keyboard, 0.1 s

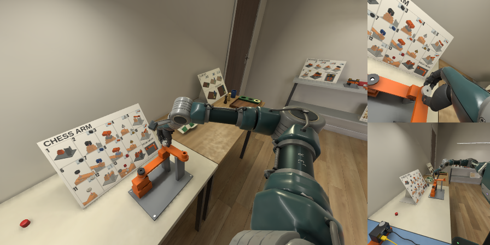R -80 410 472, 0 100 -1, -62 1 79, 20, tips 15 29 124, 25 64 126, 5 64 124, -10 43 56, -22 42 51. Base. Head -44 33. Camera 1367, 0 54 84, 100 0 0

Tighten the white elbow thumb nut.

> e3 x15 thumb 0 -2 1
